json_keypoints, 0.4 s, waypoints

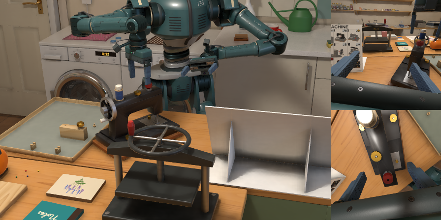R 461 -325 257, 0 1 -100, -94 -35 0, 88. L 414 -74 229, 76 -65 -6, -64 -74 -21, 110. Base. Camera 2088 -742 888, -87 27 -42, 31 95 -3
{"right": {"points": [460.5, -325.7, 377.5, 511.5, -306.2, 257.7, 409.9, -343.9, 257.3]}, "left": {"points": [322.2, 3.6, 236.3, 372.1, -121.6, 215.5, 455.2, -25.9, 242.7]}, "base": [0.0, 0.0, 0.000]}

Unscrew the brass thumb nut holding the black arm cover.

{"right": {"points": [464.1, -324.0, 368.4, 509.3, -306.8, 248.4, 418.9, -340.2, 248.3]}, "left": {"points": [322.4, 3.5, 236.3, 372.3, -121.7, 215.4, 455.4, -25.9, 242.5]}, "base": [0.1, 0.0, 0.000]}
